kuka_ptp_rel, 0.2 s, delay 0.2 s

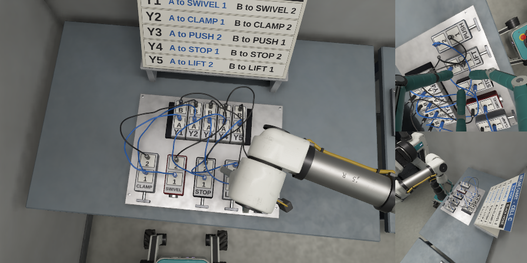R joints 104 55 -97 125 -90 89 129, 401 -174 220, 13 -5 -99, -50 86 -11, 30, tips 0 -22 200, 18 11 200, -18 11 200. Torso joints 398. Base. Camera 310 -67 1083, 24 1 -97, 2 -100 -1

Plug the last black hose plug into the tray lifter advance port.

GRIP(29.7)
